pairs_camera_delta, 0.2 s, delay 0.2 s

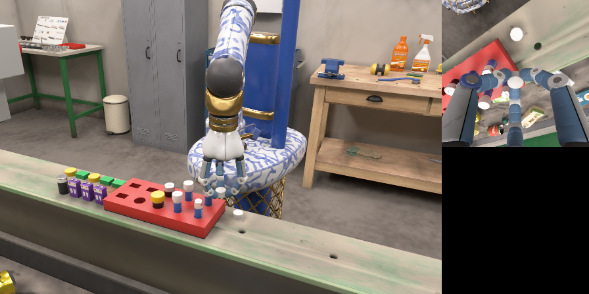R 1 96 774, -2 91 41, 12 41 -90, 16, tips 0 -15 146, 13 8 145, -16 8 146. Base. Camera 492, 2 -91 -40

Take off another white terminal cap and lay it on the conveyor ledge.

position x=+65 y=+33 z=+31 rotation rx=+0.1 ry=+0.1 rz=-0.1 grip=-15 thumb thumb_x=-1 thumb_y=+11 thumb_z=-6 index index_x=-15 index_y=-7 index_z=-8 middle middle_x=+19 middle_y=-9 middle_z=-11 | base forward=+0 left=+0 turn_left=+0.0
